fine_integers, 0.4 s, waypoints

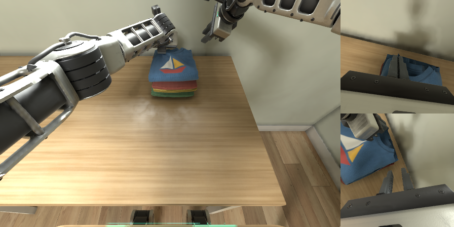R 681 -130 975, 50 32 -80, 86 -19 47, 23. L 731 37 903, 71 6 -70, 4 -100 -5, 2. Base. Head 0 54. Camera 113 1 1279, 58 0 -81, 0 -100 0
68084,-13020,97545,21457,19341,9481,2258,73108,3698,90276,-28434,-273,-11825,213,0,0,0,-8,9502

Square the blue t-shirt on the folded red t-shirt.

68080,-13064,97539,21460,19332,9489,2258,73343,3592,89635,-28435,-254,-11833,496,8,0,0,-10,9493
